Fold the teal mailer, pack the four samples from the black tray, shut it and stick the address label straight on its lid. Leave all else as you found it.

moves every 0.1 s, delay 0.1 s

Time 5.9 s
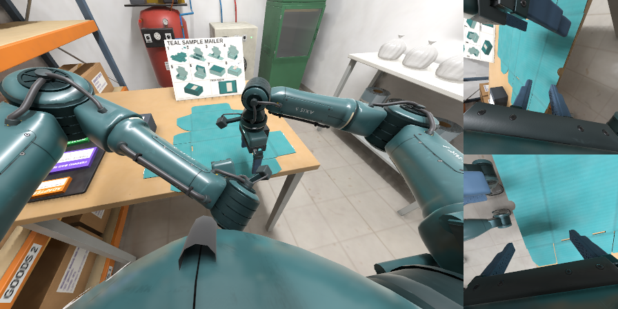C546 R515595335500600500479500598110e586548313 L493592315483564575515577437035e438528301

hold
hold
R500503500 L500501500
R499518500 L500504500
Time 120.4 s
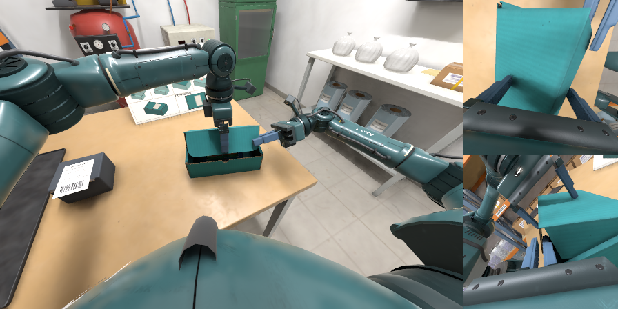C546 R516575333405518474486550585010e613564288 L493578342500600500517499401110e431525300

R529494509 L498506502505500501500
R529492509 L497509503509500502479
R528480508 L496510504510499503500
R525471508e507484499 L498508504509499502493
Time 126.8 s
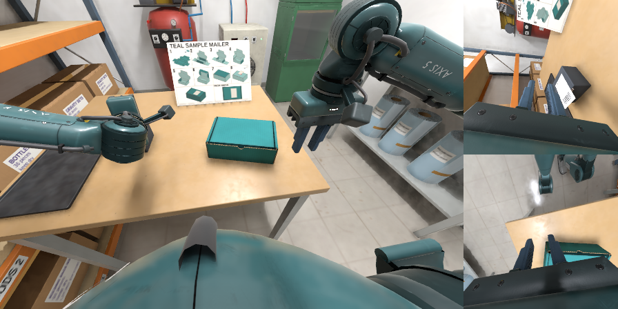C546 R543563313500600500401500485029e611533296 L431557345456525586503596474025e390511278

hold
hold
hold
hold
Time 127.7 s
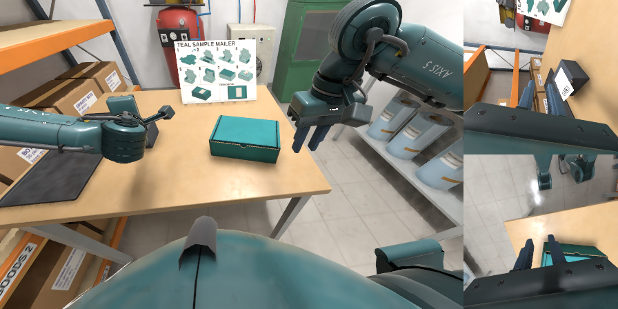C546 R543563313500600500401500485029e611533296 L429559344456526586504596472025e388513273

L469535494494502499500e470533476
L467538494494502499500e470538472
L469537494495502500500e475536472
L479530496497501500500e484525481
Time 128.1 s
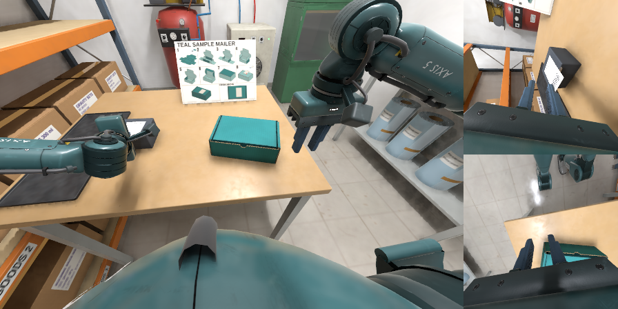C546 R543563313500600500401500485029e612533296 L416573342459534585504593465025e376527263

L489523497
L497511499
L499504499
hold
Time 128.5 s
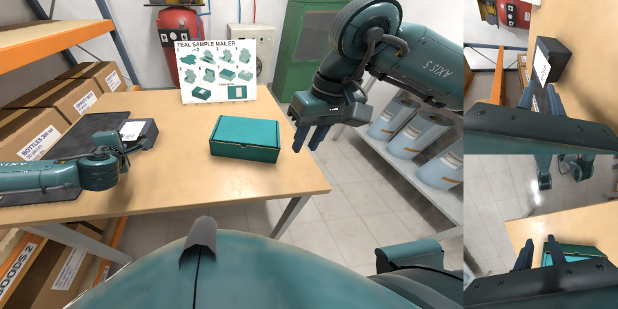C546 R543563313500600500401500485029e611533296 L412581341459535584503593463025e375531261

hold
L498505506507500501496
L496510512515499501500e503521509
Re501498499 L494517518523499502500e507534513
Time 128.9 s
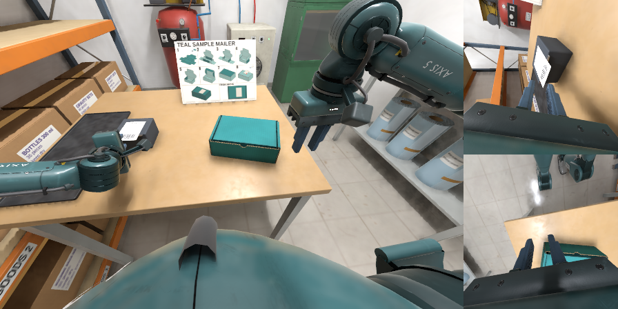C546 R543563313500600500401500485029e611533296 L411583343459529586503595469021e375535263

L493518521527500502500
L493514522520501502500
L492505521510501501500
L495500514
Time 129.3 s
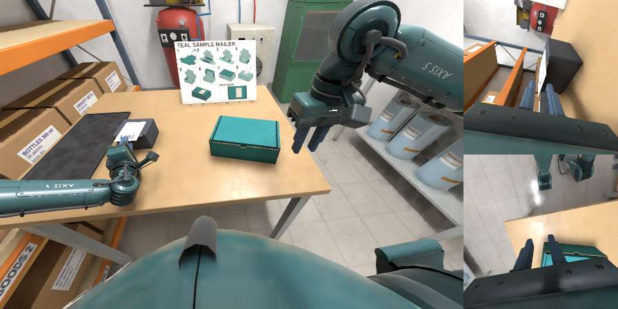C546 R543563313500600500401500485029e612533296 L408589351458501591500600499021e379546268

L498500505500500500480
L500500500
hold
hold
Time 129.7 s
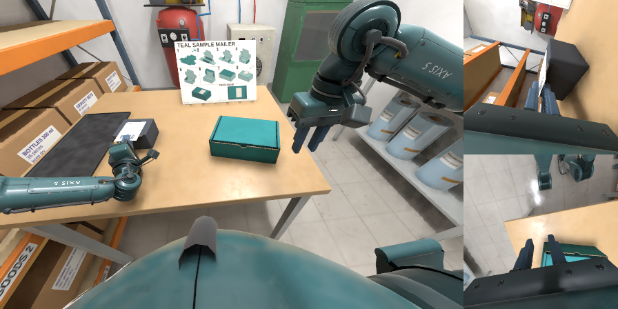C546 R543563313500600500401500485029e612533296 L407589354459500591500600500005e380546268

R500500502 L500497499
R500500512500502500500e498495501 L502488496499500500500
R500500525500505500500e496493503 L506477493497500500500
R500499539500507500500e493489506 L517468493495501499500e496480498
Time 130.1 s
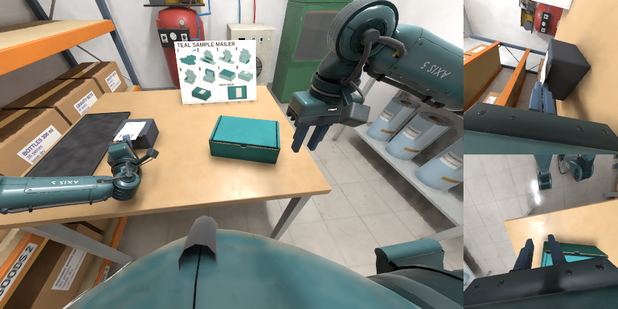C546 R543563315500600500401500486029e611532296 L408587353459501591500600499000e379545267

R500500548500508500500e488491510 L530466497493503499500
R502500552500509500500e486495512 L542469502494504500500
R504500552500509500500 L549472506496505501500
R504501553501509500500 L551475510497505500500
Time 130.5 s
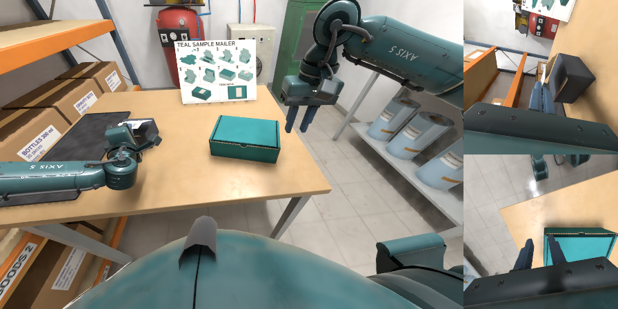C546 R543562337500600499400500499029e605528302 L422572352463509592501600490000e382536272

R503503554501509500500 L550476511497505500500e525486528
R501502555501509500500 L552476511497506500500e529485528
R500500553501509500500 L552479510497506500500e530487526
R501499542501507499500 L553494509497506500500e532496526
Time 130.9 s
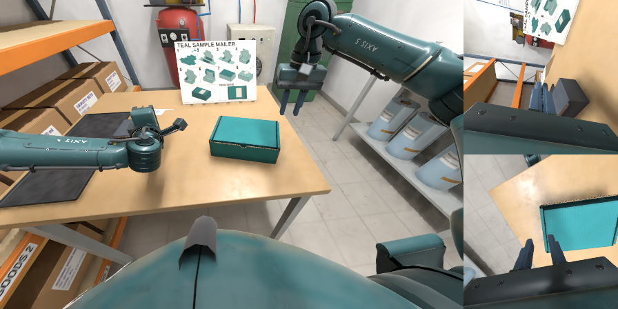C546 R544563359500600499401500511029e594528309 L443562356470514594500599486000e393531284

R502498530501505499500 L554506510497506500500e537503527
R502499515 L555516509497506500500e540507526
L552517507497506500500
R500500501 L542516505498505500500
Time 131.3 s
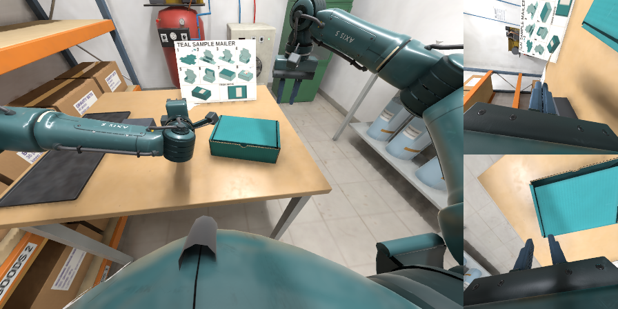C546 R545563369500600499402501517029e589527312 L465565360478518596498598481000e409533294

L530512504498504500500
L515507502
L505502500
hold
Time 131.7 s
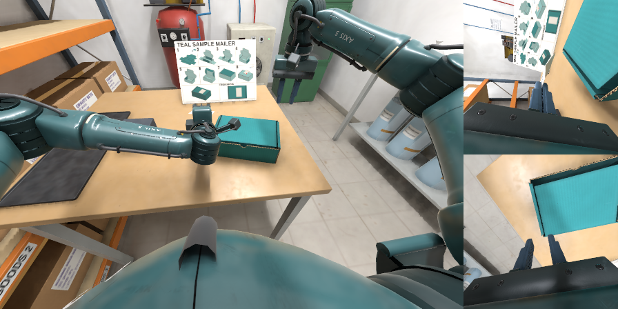C546 R545563369501600500401501517029e589527312 L476569361482520596497598479000e415535297

hold
R493503500 L510501498
R485505500 L523503495501500500500
R478507501 L535505492
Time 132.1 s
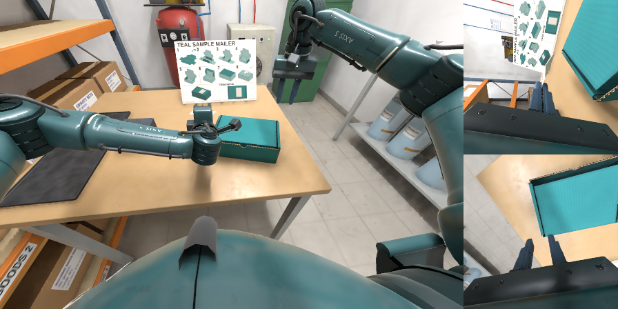C546 R543563369500600500401500517029e587527313 L479569361482520596497598479000e419536298

R474507502 L540505491501500500500e539506510
R471508501 L543505490501500500500
R472509501 L542505491502500500500
R473510502500501501500 L543505492
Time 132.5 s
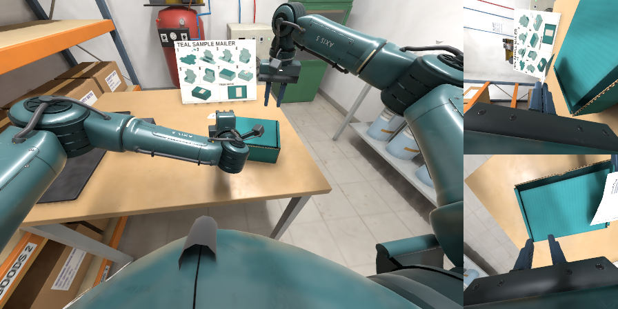C546 R533566370501600500401501517029e581528315 L493571358482518597497598481000e431538301

R473511502 L543507493502501499500
R473512502 L533517495505501499500
R475514501 L519528498506501499500e525518497
R479520500 L509530500496500501500
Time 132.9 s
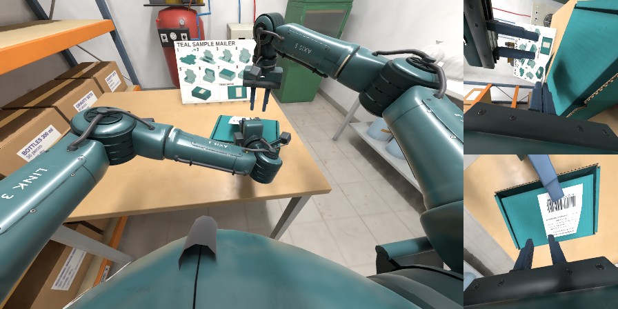C546 R522571370500600500402500518029e573529317 L510575355482515597498599485000e447545302

R484525500 L503525500485500503500
R491527499 L501513499487501502500
R496527498
R500522499 L500501500498500500500
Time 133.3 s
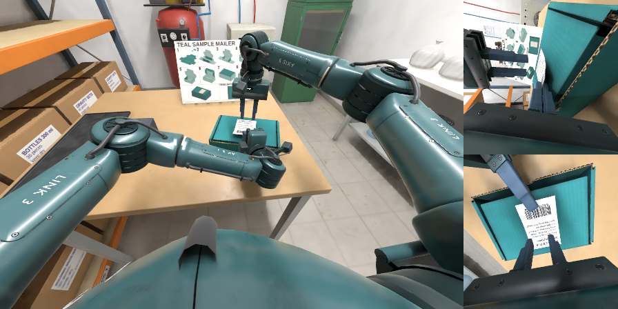C546 R515580370500600500402500518029e569534319 L512585355482525595496596474000e450548301

R501516500
R501511500 L500500500
R501509499
hold
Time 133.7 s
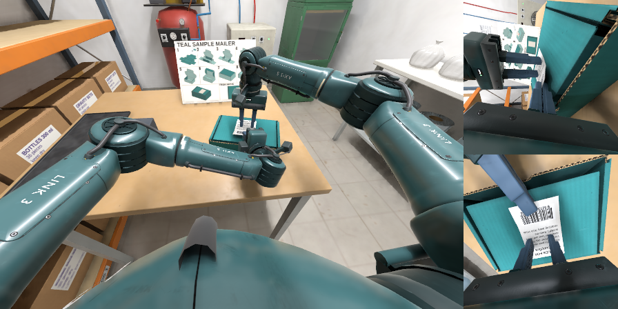C546 R515587370500600500402500518029e570537318 L512585355482527595496596472000e450548301

hold
hold
L500498500501500500514
L500497499501500500508
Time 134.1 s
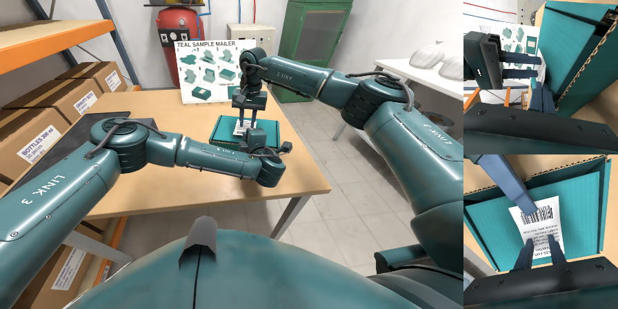C546 R515587370499600500402499518029e570537319 L512585355482527595496596472001e450548301

hold
L500502497
L498500494
L497499488
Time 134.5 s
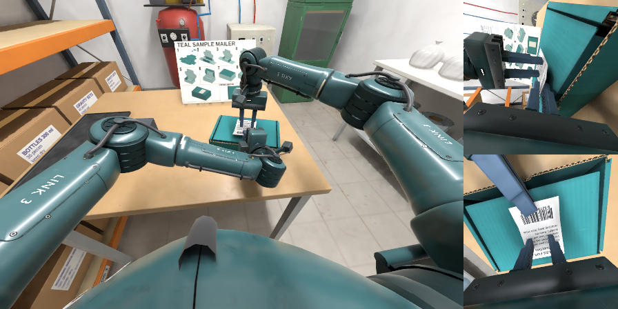C546 R515587370499600500402499518029e570537319 L512584354482526595496596473007e450548301

L497498485
R501505500 L493498486498500500500
R502497502 L475496495490499502500
R502489506 L455492504482499504500e453482501
